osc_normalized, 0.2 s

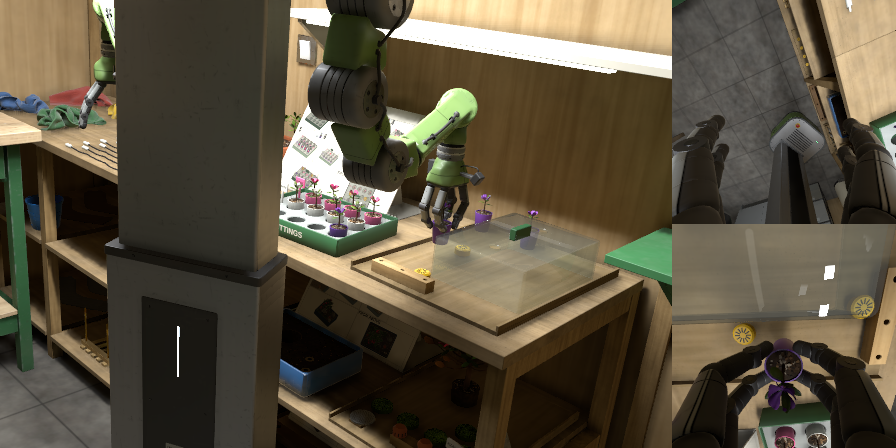R 437 -304 936, 0 -1 -100, -89 46 -1, 20, tips 19 -19 146, 18 18 146, -18 20 146, -18 -21 146. L 333 460 1076, 0 0 -100, 64 -77 0, 126, tips 18 74 147, 18 -74 147, -18 -74 147, -18 74 147. Base. Camera -1144 -560 1473, 90 29 -33, 33 -94 8

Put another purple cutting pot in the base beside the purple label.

[0.009, 0.053, 0.200, 0.000, 0.000, 0.000, 0.91, 0.001, 0.016, -0.006, 0.000, -0.019, -0.009, 0.000, -0.022, -0.012, 0.000, 0.022, -0.006, 0.000, 0.000, 0.000, 0.000, 0.000, 0.000, -1.00, 0.000, 0.000, 0.000, 0.000, 0.000, 0.000, 0.000, 0.000, 0.000, 0.000, 0.000, 0.000, 0.000, 0.000, 0.000]
